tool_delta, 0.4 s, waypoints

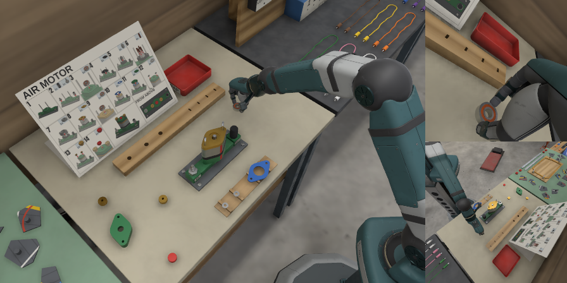R 84 907 791, -1 100 2, -54 -3 84, 16, tips 15 23 124, 15 66 126, 7 44 67. Base. Camera 964, 0 82 58, 100 0 0

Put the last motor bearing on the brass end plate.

R564456429500500488485t500509499i501491498m500501498 B500500501
